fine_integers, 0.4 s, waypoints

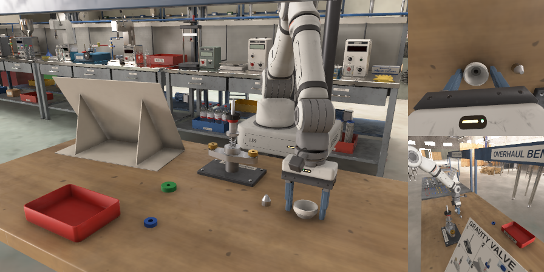R 577 265 16, 0 0 -100, 2 -100 0, 66. Base. Camera 1275 421 420, -81 -50 -31, -52 85 -1
57653,26508,1563,31407,256,30,6571,0,0,0

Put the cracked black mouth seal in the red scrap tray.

57573,26419,2336,31424,248,35,7027,19,2,-2
